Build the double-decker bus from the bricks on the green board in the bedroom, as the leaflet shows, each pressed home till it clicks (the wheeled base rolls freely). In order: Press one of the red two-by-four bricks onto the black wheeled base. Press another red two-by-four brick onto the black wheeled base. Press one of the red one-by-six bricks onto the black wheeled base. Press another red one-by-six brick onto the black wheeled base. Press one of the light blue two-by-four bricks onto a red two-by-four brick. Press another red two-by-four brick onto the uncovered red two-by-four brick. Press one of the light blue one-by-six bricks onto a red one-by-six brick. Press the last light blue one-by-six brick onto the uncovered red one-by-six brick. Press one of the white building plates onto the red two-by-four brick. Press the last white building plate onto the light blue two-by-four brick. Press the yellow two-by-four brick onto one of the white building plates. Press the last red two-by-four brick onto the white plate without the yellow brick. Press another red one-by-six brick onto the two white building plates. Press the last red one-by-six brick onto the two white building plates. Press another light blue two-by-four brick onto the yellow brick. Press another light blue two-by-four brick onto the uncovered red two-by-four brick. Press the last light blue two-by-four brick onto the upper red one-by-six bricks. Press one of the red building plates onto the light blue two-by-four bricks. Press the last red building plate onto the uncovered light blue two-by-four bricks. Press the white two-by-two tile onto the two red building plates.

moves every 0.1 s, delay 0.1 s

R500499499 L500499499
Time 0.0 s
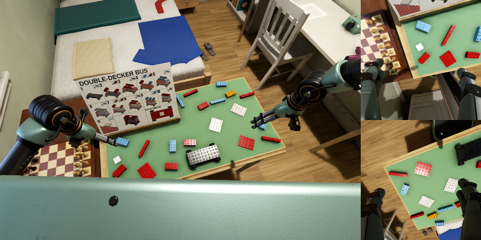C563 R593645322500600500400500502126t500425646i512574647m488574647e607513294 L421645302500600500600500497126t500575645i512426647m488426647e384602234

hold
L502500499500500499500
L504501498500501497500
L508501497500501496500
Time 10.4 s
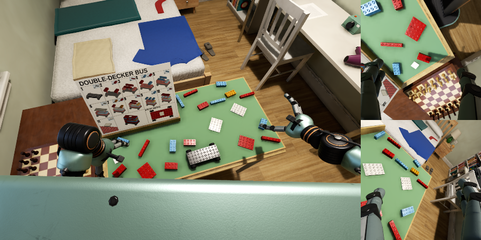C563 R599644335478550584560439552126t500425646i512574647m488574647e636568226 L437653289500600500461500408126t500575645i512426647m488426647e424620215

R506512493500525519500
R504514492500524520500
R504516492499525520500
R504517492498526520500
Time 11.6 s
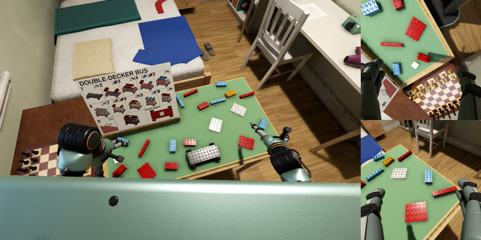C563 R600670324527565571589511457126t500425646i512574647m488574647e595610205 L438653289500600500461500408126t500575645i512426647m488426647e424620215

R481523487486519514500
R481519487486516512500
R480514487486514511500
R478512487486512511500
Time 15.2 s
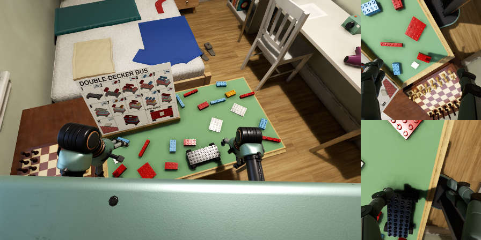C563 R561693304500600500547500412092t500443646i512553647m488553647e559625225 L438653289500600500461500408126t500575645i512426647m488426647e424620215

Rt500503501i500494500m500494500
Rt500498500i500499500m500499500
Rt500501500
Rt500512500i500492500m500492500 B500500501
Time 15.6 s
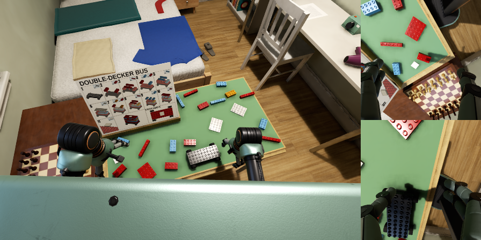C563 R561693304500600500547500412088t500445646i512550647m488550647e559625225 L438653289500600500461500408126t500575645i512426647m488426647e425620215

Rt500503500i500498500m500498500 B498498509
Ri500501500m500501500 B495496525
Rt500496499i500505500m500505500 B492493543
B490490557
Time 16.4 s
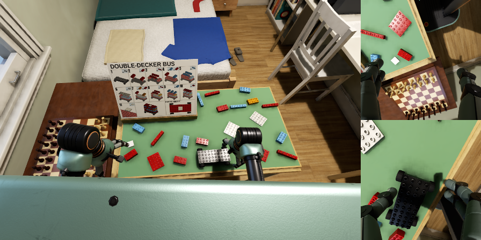C563 R561693305500600500547500412085t500448645i512551647m488551647e559625225 L438653289500600500461500408126t500575645i512426647m488426647e424620217

B492492548
B495495529
B497498514
B497499514
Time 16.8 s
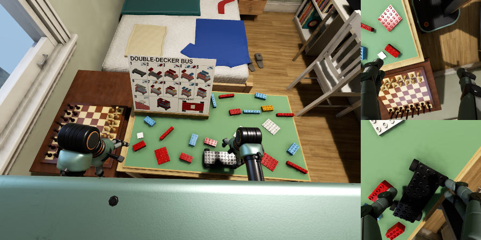C563 R561693305500600500547500412085t500448645i512551647m488551647e559626226 L438653289500600500461500408126t500575645i512426647m488426647e424620215

B495498527
B491495545
B488494558
B486492567
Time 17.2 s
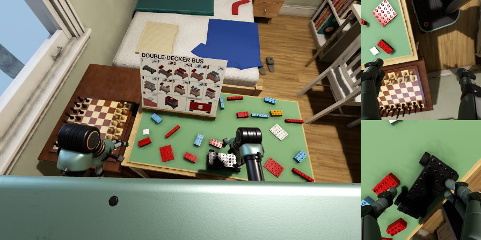C563 R561693304500600500547500412085t500448645i512551647m488551647e559625224 L438653288500600499461500408126t500575645i512426647m488426647e424620216

R501499498500500500500 B486492570
B486493567
B488494557
R500500500 B491496544
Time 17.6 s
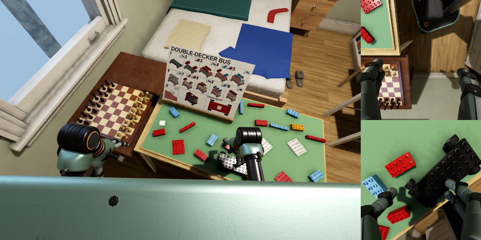C562 R561693305500600500547500412085t500448645i512551647m488551647e559626226 L438653289500600500461500408126t500575645i512426647m488426647e424620217

B495497527
B498499513
B497499515
B493500529
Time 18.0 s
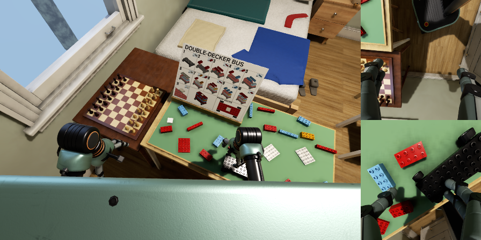C563 R561693305500600500547500412085t500448645i512551647m488551647e559626226 L438653289500600500461500408126t500575645i512426647m488426647e424620215

B488499547
B485499561
B483498568
B483498570
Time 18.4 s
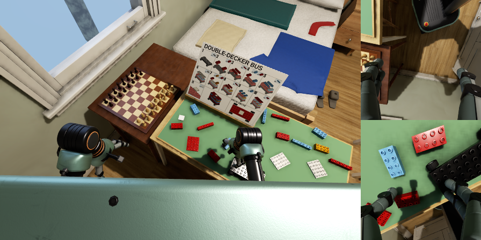C563 R561693304500600500547500412085t500448645i512551647m488551647e559625224 L438653288500600500461500408126t500575645i512426647m488426647e424620217

B484498564
B487499556
B491499540
B495500523
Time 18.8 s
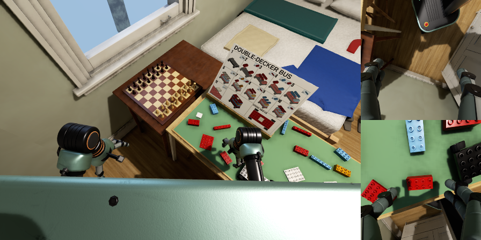C562 R561693305500600500547500412085t500448645i512551647m488551647e559626226 L438653289500600500461500408126t500575645i512426647m488426647e424620215

hold
hold
hold
hold
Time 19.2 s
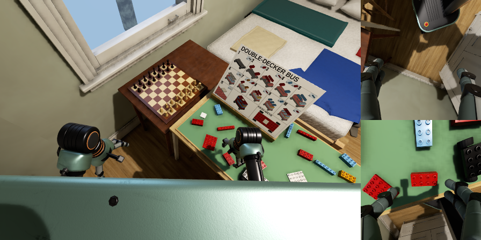C563 R561693304500600500547500412085t500448645i512551647m488551647e559626225 L438653288500600500461500408126t500575645i512426647m488426647e425620214

hold
hold
R503513497
R506525495
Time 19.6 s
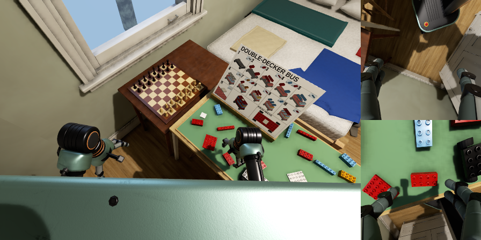C563 R561693305500600500547500412085t500448645i512551647m488551647e559626226 L438653289500600500461500408126t500575645i512426647m488426647e424620215

R505527496
R502521498
R501514500
R500509500
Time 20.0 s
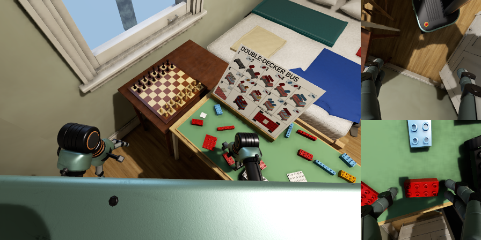C563 R562703303500600500547500412085t500448645i512551647m488551647e561626226 L438653289500600500461500408126t500575645i512426647m488426647e424620215

R500504500
R500501499
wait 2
Rt500507500i500496500m500496500
Rt500508500
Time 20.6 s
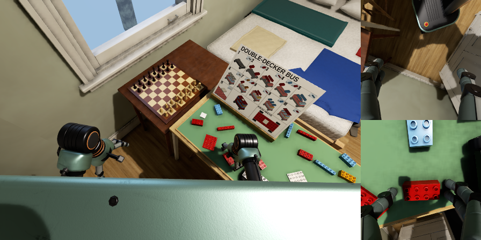C563 R563705303500600500547500412085t500448645i512551647m488551647e561626227 L438653289500600500461500408126t500575645i512426647m488426647e424620215

Ri500496500m500496500
Rt500502500i500496500m500496500
Ri500495500m500495500
hold
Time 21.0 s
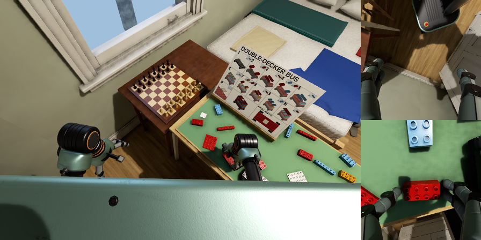C563 R563705303500600500547500412074t500455645i512547647m488547647e561626227 L438653289500600500461500408126t500575645i512426647m488426647e425620215

Rt500501500i500495500m500495500
Rt500504500i500495500m500495500
Rt500505500i500495500m500495500
Rt500505500i500495500m500495500
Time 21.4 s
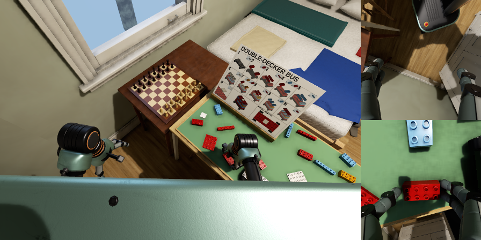C563 R563705303500600500547500412066t500457645i512540647m488540647e561626227 L438653289500600500461500408126t500575645i512426647m488426647e424620215

Rt500505500i500495500m500495500
Rt500501500i500495500m500495500
Rt500506499i500496499m500496499
Rt500519497i500487498m500487498
Rt500531492i500479495m500479495
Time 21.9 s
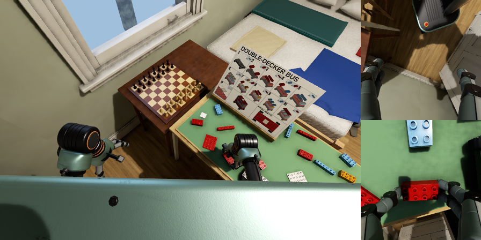C563 R563705303500600500547500412059t500460645i512537647m488537647e561626227 L438653289500600500461500408126t500575645i512426647m488426647e424620215

Rt500533490i500476494m500476494
Rt500533490i500474494m500474494
Ri500473493m500473493
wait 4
R500498499
R500490499
R502480498500498500500
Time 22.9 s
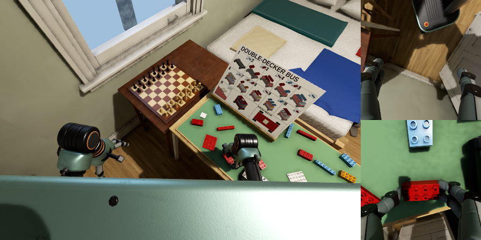C563 R563705303500600500547500412057t500462645i512537647m488537647e561626227 L438653289500600500461500408126t500575645i512426647m488426647e424620215

R508472493500490500500
R514468486500482500500
R519472482500476500500
R522479479500473500500
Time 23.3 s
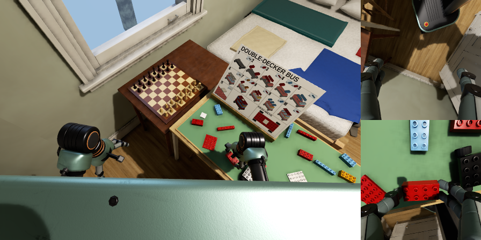C563 R566695301500600500558500419057t500462645i512537647m488537647e565625222 L438653288500600500461500408126t500575645i512426647m488426647e425620214

R524485477500470500500
R524489478500470500500
R524492478500470500500
R524494478500469500500
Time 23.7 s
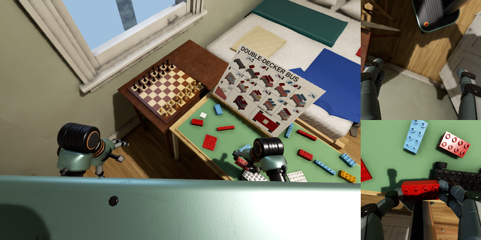C563 R576687291500600501588500453057t500462645i512537647m488536647e583618211 L438653289500600500461500408126t500575645i512426647m488426647e424620215

R524495477499469500500
R524496478500470500500
R525498477500470500500
R524499478500470500500
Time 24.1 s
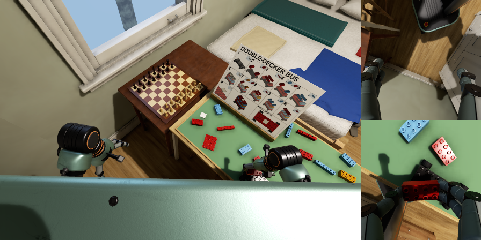C563 R586686282500600500600500495057t500462645i512537647m488536647e601607205 L438653289500600500461500408126t500575645i512426647m488426647e424620215

R523499478500470499500
R523500478500470499500
R524502477500469500500
R524504478500470500500
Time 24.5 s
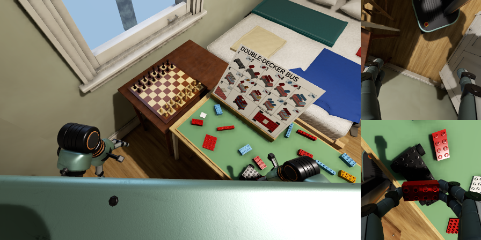C563 R594686274501600501594499533057t500462645i512537647m488536647e612596203 L438653289500600500461500408126t500575645i512426647m488426647e424620215

R522505480500472500500
R517506483500477500500
R512507487500484500500
R507507493500491499500
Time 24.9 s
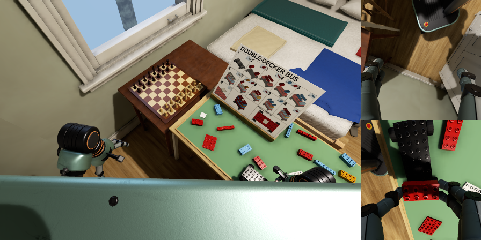C563 R604688265500600501572499569057t500462645i512537647m488536647e624581205 L437653289500600500461500408126t500575645i512426647m488426647e424620215

R503505497500496499500
hold
hold
hold
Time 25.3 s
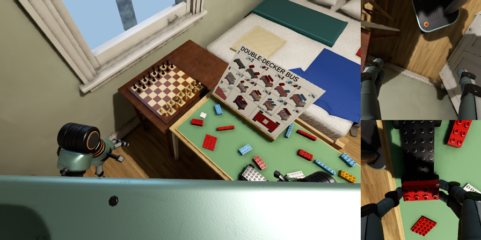C563 R606690264501600501568499573057t500462645i512537647m488536647e623582204 L438653289500600500461500408126t500575645i512426647m488426647e424620215

hold
R499499500
R498499501
hold
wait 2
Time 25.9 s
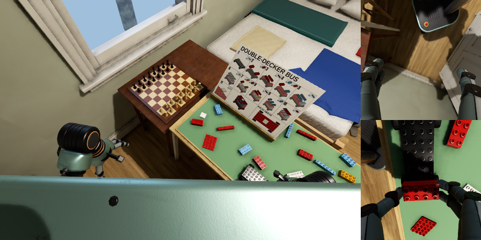C563 R605690264501600501569499573057t500462645i512537647m488536647e622583204 L438653289500600500461500408126t500575645i512426647m488426647e424620215

R500507499
R500514499499500501500
R500513498
R500507499
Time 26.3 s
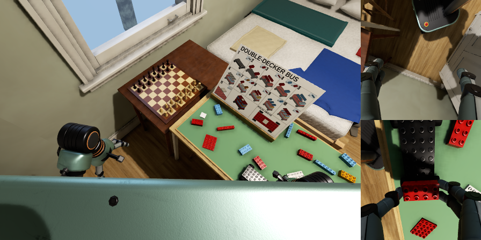C563 R605693264500600500569500573057t500462645i512537647m488536647e619586203 L437653289500600500461500408126t500575645i512426647m488426647e424620215

hold
hold
R499500500
hold
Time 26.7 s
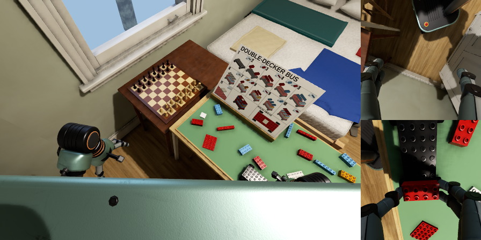C563 R605695264500600500569500573057t500462645i512537647m488536647e617589202 L438653289500600500461500408126t500575645i512426647m488426647e424620215

hold
R500500499
R500501499
R499502499
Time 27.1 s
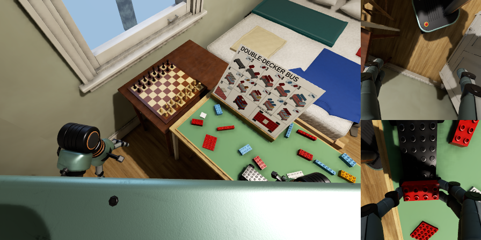C563 R605695264500600500569500573057t500462645i512537647m488536647e617589202 L438653289500600500461500408126t500575645i512426647m488426647e424620215

R499502500
R499502500
R500503500
R500505499
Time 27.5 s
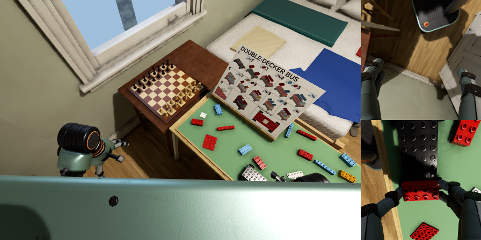C563 R605697264500600500569500573057t500462645i512536646m488536646e616590202 L438653289500600500461500408126t500575645i512426647m488426647e424620215

R500508499
R501510499
R501511498
R502511498
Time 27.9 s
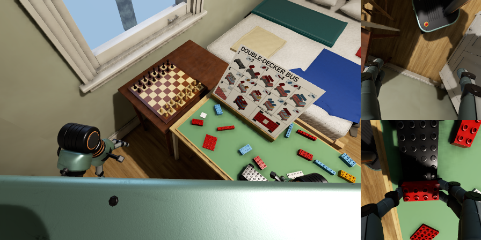C563 R606698264500600500569500573057t500462645i512536646m488536646e615592202 L438653289500600500461500408126t500575645i512426647m488426647e425620215

R502512498
hold
hold
R503507497
